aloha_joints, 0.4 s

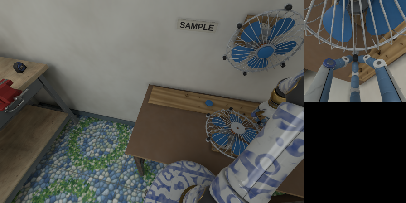R joints 28 34 -3 95 -9 44 -23, 498 -295 925, 4 -18 -98, 100 -2 5, 10, tips 0 -16 147, 13 8 147, -7 4 145. Torso joints 530. Base. Camera 14 168 1548, 61 14 -78, 23 -97 0
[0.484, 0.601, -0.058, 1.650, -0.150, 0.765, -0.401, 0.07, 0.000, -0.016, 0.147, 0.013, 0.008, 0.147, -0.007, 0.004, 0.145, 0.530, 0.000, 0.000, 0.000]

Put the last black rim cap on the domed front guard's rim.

[0.486, 0.603, -0.056, 1.665, -0.147, 0.741, -0.401, 0.00, 0.000, -0.013, 0.145, 0.009, 0.003, 0.144, -0.008, 0.004, 0.145, 0.530, 0.000, 0.000, 0.000]
